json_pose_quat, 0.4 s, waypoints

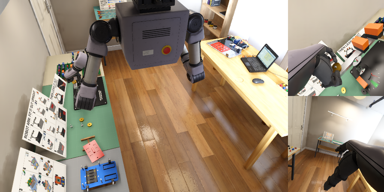R 474 -276 1247, 43 27 -86, 90 -22 38, 96, tips 15 -12 123, 26 105 124, 5 106 125, -16 106 122, -40 102 103. L 295 441 1092, 4 -2 -100, -26 -97 1, 14, tips 15 -25 109, 23 -65 110, 5 -43 67, -12 -42 59, -27 -39 54. Base. Camera -835 262 1947, 70 -19 -69, -27 -96 0
{"right": {"position": [0.474, -0.276, 1.247], "rotation": [0.038, 0.737, 0.622, 0.261], "gripper": 0.096, "thumb": [0.015, -0.012, 0.123], "index": [0.026, 0.105, 0.124], "middle": [0.005, 0.106, 0.125], "ring": [-0.016, 0.106, 0.122], "little": [-0.040, 0.102, 0.103]}, "left": {"position": [0.295, 0.441, 1.092], "rotation": [0.008, 0.991, -0.132, 0.021], "gripper": 0.014, "thumb": [0.015, -0.025, 0.109], "index": [0.023, -0.065, 0.110], "middle": [0.005, -0.043, 0.067], "ring": [-0.012, -0.042, 0.059], "little": [-0.027, -0.039, 0.054]}, "base": [0.000, 0.000, 0.000]}

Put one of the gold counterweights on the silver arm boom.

{"right": {"position": [0.473, -0.277, 1.246]}, "left": {"position": [0.295, 0.440, 1.093], "rotation": [0.009, 0.991, -0.132, 0.020], "gripper": 0.006, "thumb": [0.016, -0.030, 0.107], "index": [0.022, -0.058, 0.107], "middle": [0.005, -0.044, 0.064], "ring": [-0.012, -0.043, 0.057], "little": [-0.027, -0.040, 0.052]}}
